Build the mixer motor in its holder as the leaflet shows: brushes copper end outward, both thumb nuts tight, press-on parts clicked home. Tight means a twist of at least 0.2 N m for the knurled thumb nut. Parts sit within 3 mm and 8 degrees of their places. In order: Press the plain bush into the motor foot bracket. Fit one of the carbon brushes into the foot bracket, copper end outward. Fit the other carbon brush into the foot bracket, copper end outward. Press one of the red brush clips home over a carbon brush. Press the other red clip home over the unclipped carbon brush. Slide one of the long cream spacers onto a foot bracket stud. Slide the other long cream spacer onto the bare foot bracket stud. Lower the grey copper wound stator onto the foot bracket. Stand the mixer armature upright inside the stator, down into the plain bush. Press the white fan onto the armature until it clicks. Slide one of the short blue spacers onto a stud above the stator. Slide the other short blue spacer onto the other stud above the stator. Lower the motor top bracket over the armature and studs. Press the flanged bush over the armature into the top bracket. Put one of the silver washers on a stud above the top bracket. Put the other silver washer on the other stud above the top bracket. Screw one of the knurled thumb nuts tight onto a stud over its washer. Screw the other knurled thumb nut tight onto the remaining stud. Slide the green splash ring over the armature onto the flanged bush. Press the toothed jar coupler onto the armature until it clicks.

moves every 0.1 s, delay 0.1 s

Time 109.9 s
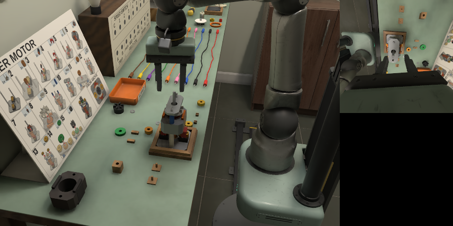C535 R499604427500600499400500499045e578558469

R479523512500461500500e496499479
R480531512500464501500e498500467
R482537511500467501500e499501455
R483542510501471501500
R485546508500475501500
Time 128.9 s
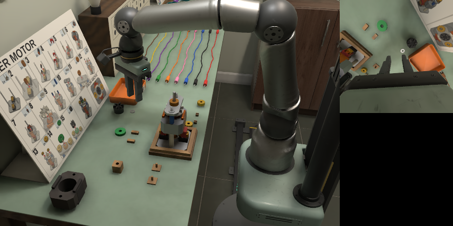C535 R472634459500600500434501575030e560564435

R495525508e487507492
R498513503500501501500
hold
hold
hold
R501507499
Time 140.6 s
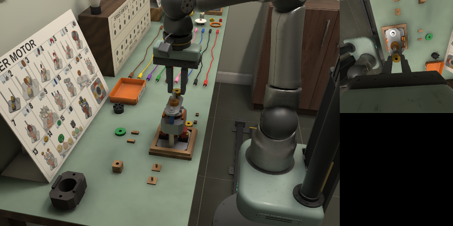C535 R504611433500600499406500534023e582560479

R500500500500553500500
R500500500501553500500e505498491
R500500500500553500500
R500500500500553500500
R500500500500554500500
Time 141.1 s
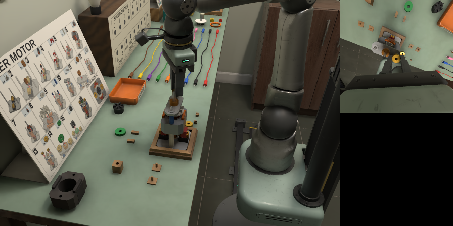C535 R504611433499600500480500598023e585559474

R500500501500553500500
R500500501500553500500e501500495
R500500501500553500500
R500500501500553500500
R500500501500554500500
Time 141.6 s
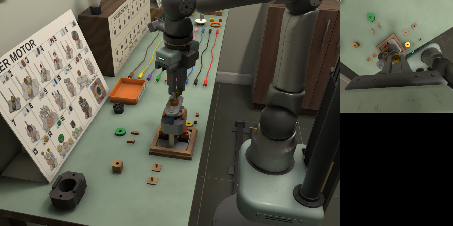C535 R504611433499600501574500568023e587558469

R500500501501554500500
R500500501501553500500e499499498
R500500501500553500500
R500500501500553500500
R500500500500550500500
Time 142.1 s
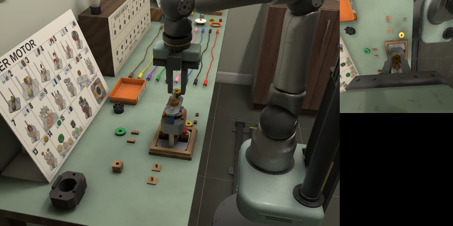C535 R504611433500600501596500471023e587558467

R500500501500531500500
R500500501500510500500
hold
hold
R500500500500500500514
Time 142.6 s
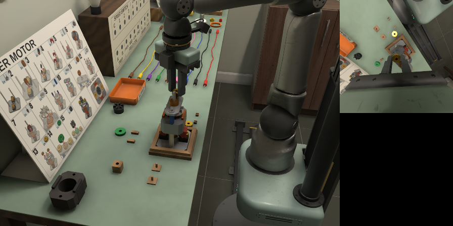C535 R504611433501600501571500430023e588558466

R500500500500500500505
hold
hold
R500500500500487500500
R500500500500464500500
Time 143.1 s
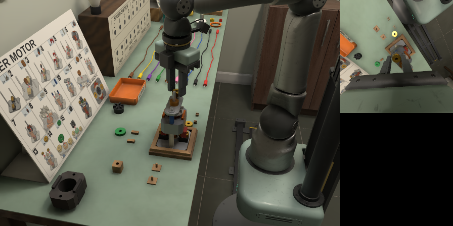C535 R504611433501600501573500432028e588558466

R500500500500449500500
R500500500500444500500e498501507
R500500501500444500500
R500500500500444500500
R500500500500444500500
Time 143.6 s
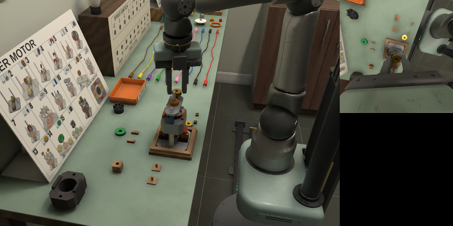C535 R504611433500600501597500523028e587558468

R500500500500444500500
R500500500500445500500e497501508
R500500500500444500500
R500500500500444500500
R500500500500444500500
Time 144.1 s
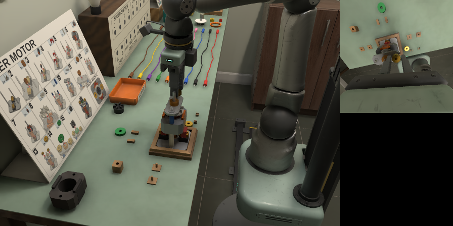C535 R504611433499600500525500597028e586559471

R500500500500444500500e495501509
R500500500500444500500
R500500500500444500500e494502510
R500500499501445500500
R500500500500444500500e492503513
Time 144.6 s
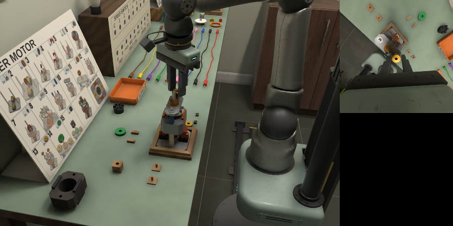C535 R504611433499600499426500567028e584559476

R500500500500444500500
R500500500500445500500e488505517
R501500499500445500500
R500500501500444500500e483508523
R500500500500444500500
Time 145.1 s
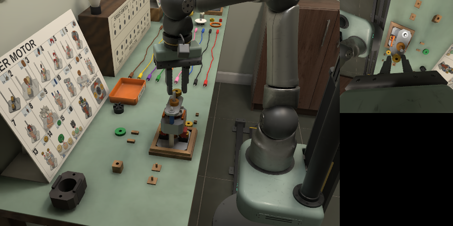C535 R504611433501600499406500467028e578562484

R499500500500445500500e475514526
R500500500500444500500
R500500501500444500500
R501500500500445500500e466521525
R500500500500457500490
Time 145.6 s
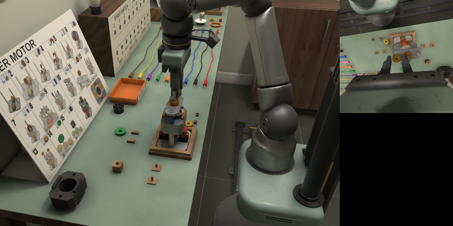C535 R504611433501600500485500401028e564570498

R499500500500480500500
hold
hold
R501500500500514500494
R501500500500537500500
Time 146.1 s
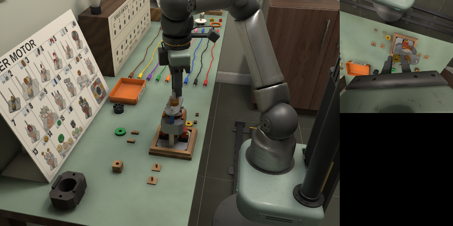C535 R504611433501600500511500401023e556574503

R501500500500552500500e532480479
R500500500500557500500
R500500500500557500500
R500500500500557500500e527486473
R500500500500557500500
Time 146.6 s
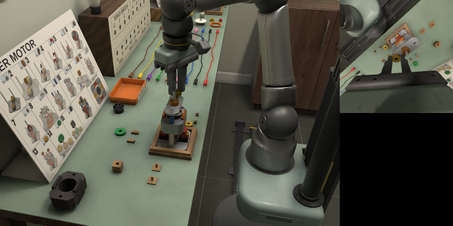C535 R504611433500600499422500437023e572565491

R500500500500557500500e518491477
R500500500501556500500
R500500500500556500500e511495482
R500500500500557500500
R500500500500557500500
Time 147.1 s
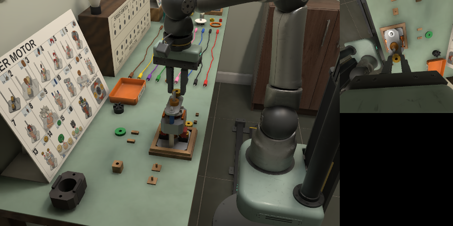C535 R504611433499600499409500541023e582560479

R500500500500556500500e505498490
R500500500500556500500
R500500500500557500500
R500500500500557500500
R500500500500557500500e502499494
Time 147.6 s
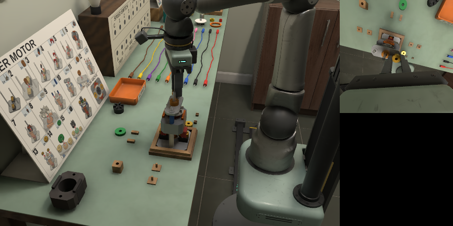C535 R504611433499600500494500600023e586559472

R500500501500557500500
R500500501500556500500
R500500500500556500500
R500500500500557500500
R500500501500557500500
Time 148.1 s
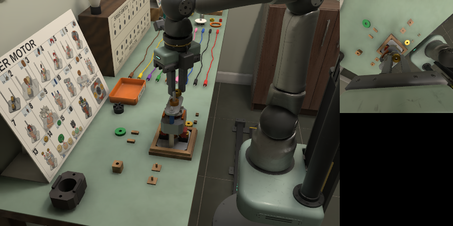C535 R504611433500600501586500551023e587558468

R500500501500557500500e500500498
R500500500500557500500
R500500500500556500500
R500500500501556500500
R500500500501544500500
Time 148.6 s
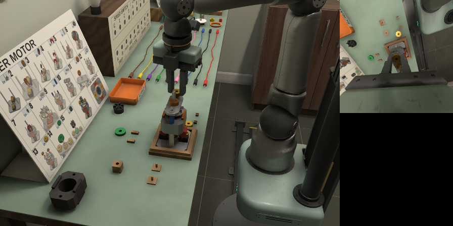C535 R504611433501600501585500447023e588558466

R500500500500521500500
hold
hold
R500500500500500500515
R500500500500500500505
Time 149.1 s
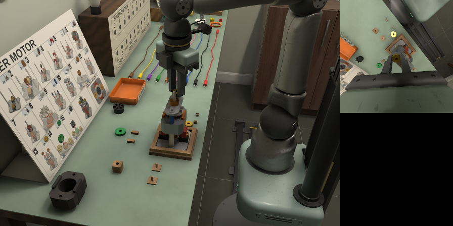C535 R504611433501600501565500424028e588558465

R500500500500495500500
R500500501500475500500
R500500501500454500500e499500506
R500500500500445500500
R500500500500444500500
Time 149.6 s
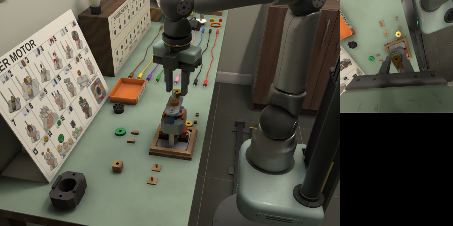C535 R504611433501600501593500464028e587558466

R500500500500444500500
R500500500500443500500
R500500500500443500500e497501507
R500500499500444500500
R500500500500444500500
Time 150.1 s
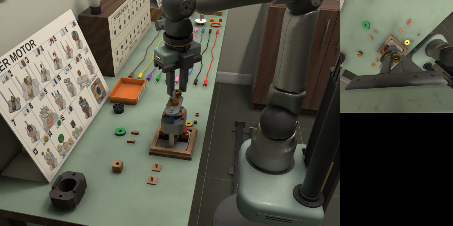C535 R504611433499600501575500566028e587558469

R500500500500443500500
R499500500500443500500e496501508
R500500499500443500500
R500500500500443500500
R500500500501444500500e494502509
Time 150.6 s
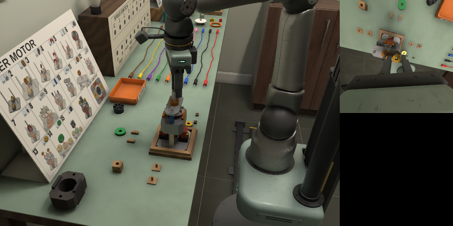C535 R504611433499600500475500597028e586559473

R500500500501444500500
R500500500500443500500
R500500500500443500500e492503513
R500500500500444500500
R500500500500444500500e488504517
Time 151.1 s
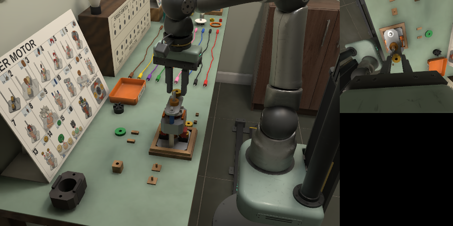C535 R504611432499600499403500522028e582560479

R501499500500443500500
R500500500500443500500e482509522
R500500500500444500500
R500500501500444500500e474514527
R501500500501444500500
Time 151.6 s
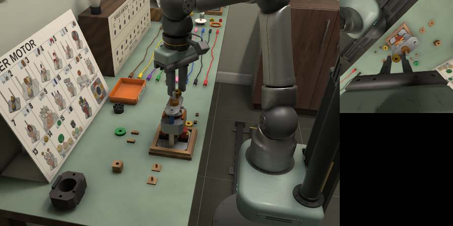C535 R504611433501600499435500424028e573564490

R500500500500443500500e467519527
R500500500500447500490
R499501501500468500500
R500500499500490500500
hold
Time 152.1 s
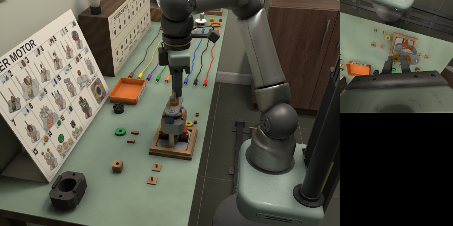C535 R504611433501600500514500401022e558573502

R500500500500505500500
R500500500500525500495
R500500500500546500500e528483482
R500500500500555500500
R500500500500556500500e530483474
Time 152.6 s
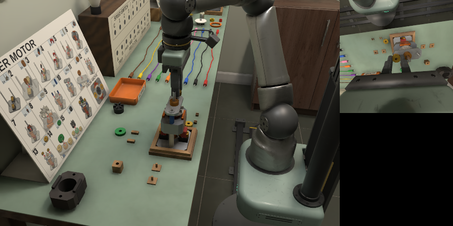C535 R504611433501600499466500406022e564569498

R500500500501556500500
R500500500501557500500e523488473
R500500500501557500500
R500500500500556500500
R500500500500556500500e512495483
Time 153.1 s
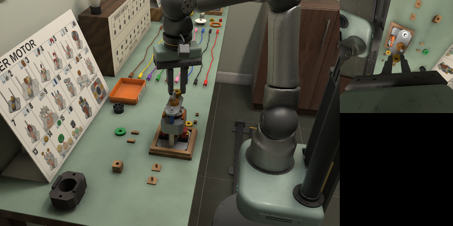C535 R504611433500600499401500488022e579561483

R500500500500556500500
R500500500500557500500
R500500500500557500500e506498489
R500500500500556500500
R500500500500556500500
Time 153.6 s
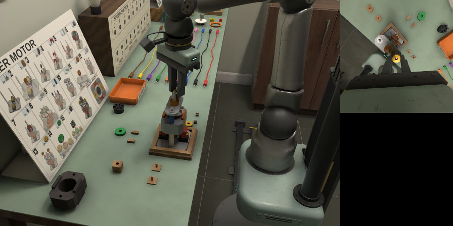C535 R504611433499600499443500582022e585559475

R500500500500557500500e503498492
R500500500500557500500
R500500501500556500500
R500500501500557500500
R500500500500557500500e500500495
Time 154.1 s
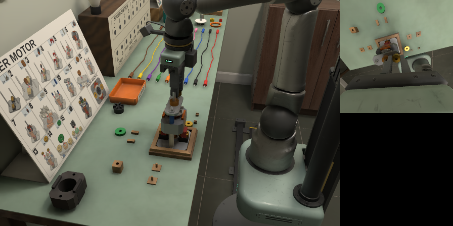C535 R504611433499600501547500588022e587558470

R500500500500557500500
R500500500500556500500
R500500501500556500500
R500501500500557500500
R500501500500557500500
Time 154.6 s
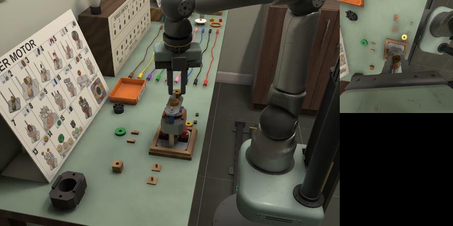C535 R504611433500600501600500499022e587558467

R500500500500557500500e500500499
R500500500500553500500
R500500500500532500500
R500500500500511500500
hold
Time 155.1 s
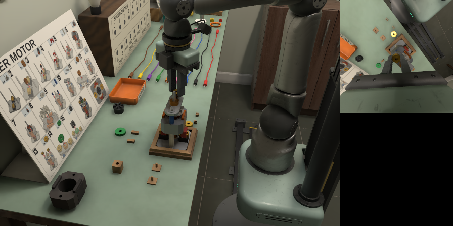C535 R504611433501600501566500425022e588558465

hold
R500500500500500500514
R500500500500500500506
hold
hold
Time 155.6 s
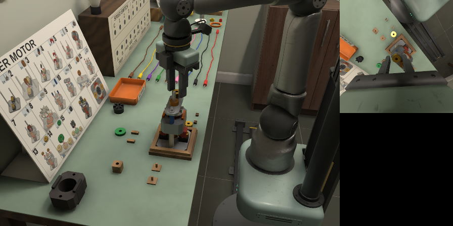C535 R504611433501600501565500424028e588558465

R500500500500496500500
R500500500500475500500
R500500501500454500500
R500500501500445500500
R500500500500443500500e498500506
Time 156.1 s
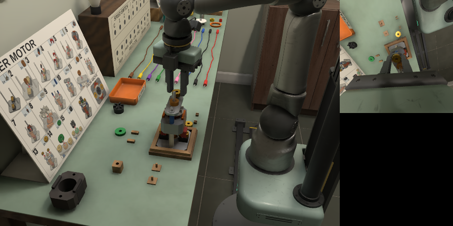C535 R504611433501600501593500463028e588558466

R500500499500443500500
R500501500500443500500
R500501500500444500500
R499500500500444500500
R499499500500443500500e497501507
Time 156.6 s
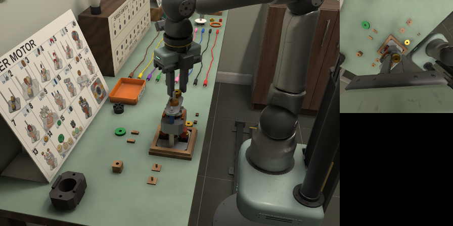C535 R504612433499600501576500566028e587558468

R500499500500443500500
R500500500500443500500
R500500500500444500500e496501508
R500500500500444500500
R500500500500443500500
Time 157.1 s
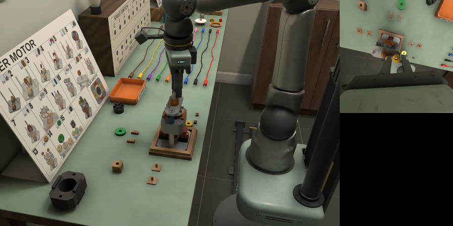C535 R504612433499600500476500597028e586559472

R500500499500443500500e494502510
R500500499500444500500
R500500500501444500500
R501500501501443500500e491503515
R501500500500443500500
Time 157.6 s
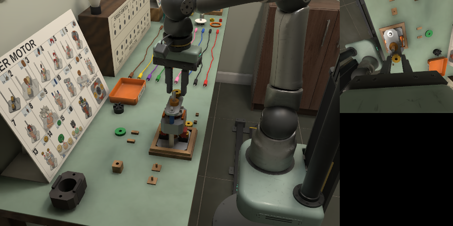C535 R504612433500600499403500523028e583560477

R500500500500444500500e486506519
R500500500500444500500
R500500501500443500500e480510524
R500500500500443500500
R500500500500444500500e472516527
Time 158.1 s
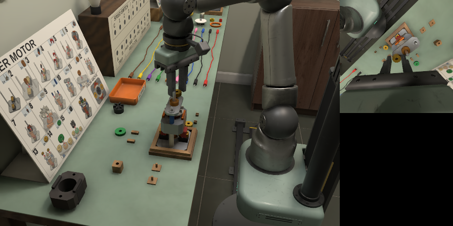C535 R504612433501600500436500424028e574564489

R500500500500444500500
R500500500500447500490
R500500500500468500500e479513514
R500500500500494499500
R500500500500523500500
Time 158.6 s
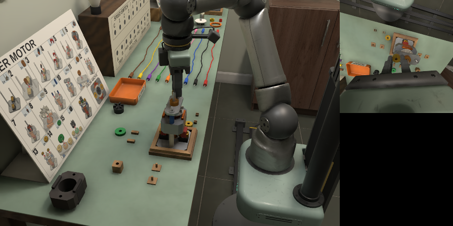C535 R504612433501600500512500401022e559572501

R500500500500546500495
R500500500500556500500e532481475
R500500500500557500500
R500500500501556500500e526486473
R500500500501556500500
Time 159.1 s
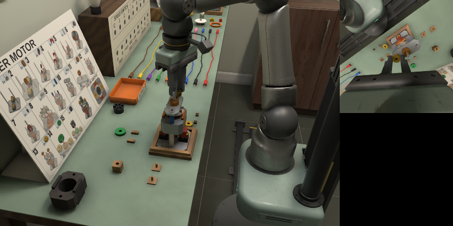C535 R504612432501600499429500429022e573564491

R500500500500557500500e518492477
R500500500500557500500
R500500500501556500500e511495483
R500500500501556500500
R500500500500557500500
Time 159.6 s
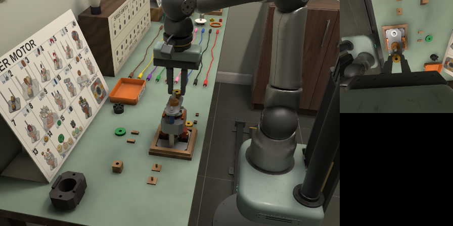C535 R504612432499600499405500530022e582560479

R500500500500557500500
R500500500500556500500e504499493
R500500500500556500500
R500500500500557500500
R500500501500557500500
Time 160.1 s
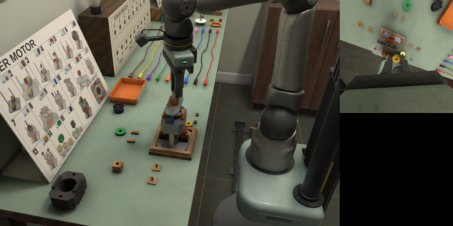C535 R504612433499600500484500599022e585559473

R500500500500556500500
R500500500500556500500e501499496
R500500500500557500500
R500500500500557501500
R500500500500557501500
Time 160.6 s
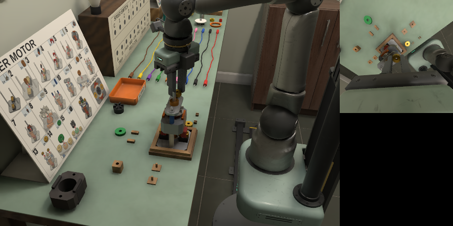C535 R504612433500600501580500560022e587558469

R500500500500557500500
R500501500500556500500
R500501500500556500500
R500500500500557500500e500500499
R500500500500553500500
